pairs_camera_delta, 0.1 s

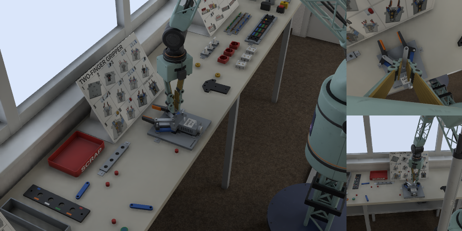R 4 -40 1917, -1 77 64, 85 -34 41, 15. Base. Camera 2105, 0 -76 -65

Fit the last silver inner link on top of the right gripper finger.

position x=-1 y=+1 z=+0 rotation rx=+0.4 ry=+0.2 rz=-0.1 grip=-15 | base forward=+0 left=+0 turn_left=+0.0
